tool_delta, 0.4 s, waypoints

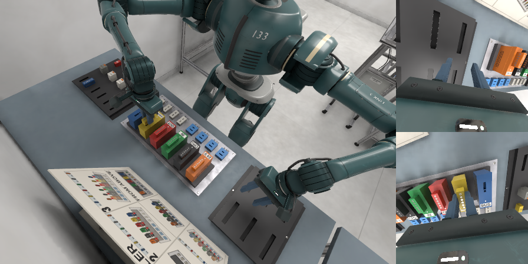R -107 578 414, 0 100 0, -75 0 66, 15. L 231 605 170, -42 91 3, -70 -34 63, 46. Base. Camera 668, 10 84 54, 99 -11 0

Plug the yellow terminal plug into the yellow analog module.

R501500507500500500485 L500500500 B500500500
